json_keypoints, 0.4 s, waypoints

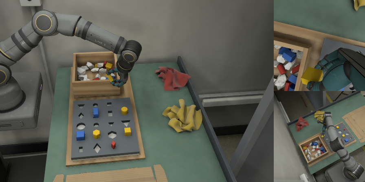R 490 40 158, -67 53 -52, 47 -24 -85, 26, tips 13 19 104, 17 58 105, 3 59 105. Base. Camera 421 -851 897, 15 72 -67, 99 -16 5
{"arm": {"points": [570.6, -23.8, 220.5, 479.2, 45.3, 178.0, 501.0, 34.3, 138.5], "thumb": [12.7, 19.3, 104.2], "index": [17.2, 57.9, 105.4], "middle": [2.9, 58.8, 105.2]}, "base": [0.0, 0.0, 0.000]}

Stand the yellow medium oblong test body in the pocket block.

{"arm": {"points": [564.6, -41.8, 199.9, 476.6, 16.3, 140.5, 483.5, -4.9, 118.1], "thumb": [13.6, 29.8, 101.6], "index": [16.9, 50.3, 103.4], "middle": [3.0, 56.3, 104.7]}}
